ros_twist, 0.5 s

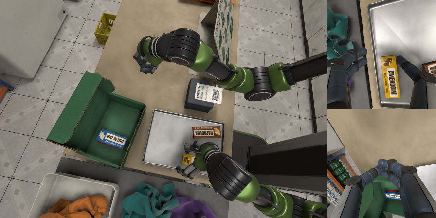R 723 -146 169, 29 -8 -95, -92 24 -30, 0, tips 0 -1 143, 12 2 144, -12 1 145. L 488 137 76, 40 14 -91, -15 -97 -22, 58, tips 0 38 146, 12 -37 146, -12 -37 146. Base. Camera 590 201 727, 3 -34 -94, -97 -24 5

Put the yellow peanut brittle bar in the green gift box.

right_twist: {linear: {x: 0.000, y: 0.000, z: 0.000}, angular: {x: 0.00, y: 0.00, z: 0.00}}
right_gripper: {position: 0.000}
right_thumb: {thumb_x: 0.000, thumb_y: 0.000, thumb_z: 0.000}
right_index: {index_x: 0.000, index_y: 0.000, index_z: 0.000}
right_middle: {middle_x: 0.000, middle_y: 0.000, middle_z: 0.000}
left_twist: {linear: {x: -0.029, y: -0.006, z: -0.004}, angular: {x: -0.09, y: 0.08, z: 0.10}}
left_gripper: {position: 0.058}
left_thumb: {thumb_x: 0.000, thumb_y: 0.000, thumb_z: 0.000}
left_index: {index_x: 0.000, index_y: 0.000, index_z: 0.000}
left_middle: {middle_x: 0.000, middle_y: 0.000, middle_z: 0.000}
cmd_vel: {linear: {x: 0.000, y: 0.000}, angular: {z: 0.000}}
